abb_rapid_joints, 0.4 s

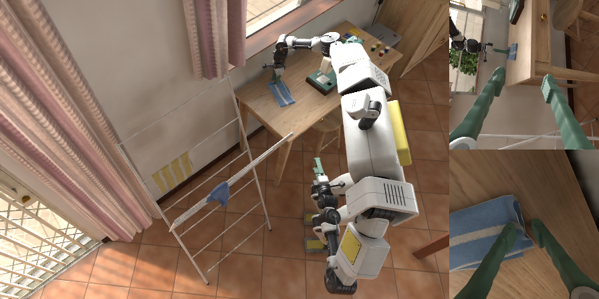R joints 67 77 -54 66 -69 -8 54, 428 -775 788, 4 -10 -99, 34 -93 11, 26. L joints 41 39 -85 131 -2 -19 -69, 200 -85 882, 10 -96 -27, -12 26 -96, 61. Torso joints 439. Camera 554 772 2408, 8 -51 -85, -99 -10 -4
T_ROB_R: MoveAbsJ [66.8,76.7,-53.6,65.9,-68.5,-8.5,54.4], vmax, fine, tool0;
T_ROB_R: g_MoveTo 25.9;
T_ROB_L: MoveAbsJ [40.5,39.0,-85.1,130.8,-2.0,-18.7,-69.4], vmax, fine, tool0;
T_ROB_L: g_MoveTo 61.1;
Set_torso [439.4];

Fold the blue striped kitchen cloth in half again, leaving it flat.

T_ROB_R: MoveAbsJ [68.3,77.0,-53.2,64.2,-69.1,-9.9,52.5], vmax, fine, tool0;
T_ROB_L: MoveAbsJ [40.5,39.1,-85.1,130.8,-2.0,-18.6,-69.5], vmax, fine, tool0;
